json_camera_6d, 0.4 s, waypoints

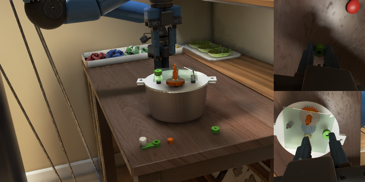R 79 -118 902, 8 93 35, -97 15 -18, 36. L 100 -69 1241, 8 93 36, -82 26 -51, 23. Base. Camera 447, -8 -93 -36
{"right": {"position": [0.079, -0.118, 0.902], "rotation": [0.220, 0.331, -0.918, -0.972, 0.151, -0.178], "gripper": 0.036}, "left": {"position": [0.100, -0.069, 1.241], "rotation": [0.569, 0.254, -0.782, -0.819, 0.262, -0.511], "gripper": 0.023}, "base": [0.000, 0.000, 0.000]}

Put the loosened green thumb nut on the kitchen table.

{"right": {"position": [0.062, -0.082, 0.934], "rotation": [-0.368, 0.364, -0.855, -0.927, -0.067, 0.370], "gripper": 0.036}, "left": {"position": [0.104, -0.034, 1.256], "rotation": [0.272, 0.326, -0.905, -0.959, 0.167, -0.229], "gripper": 0.013}, "base": [0.000, 0.000, 0.000]}
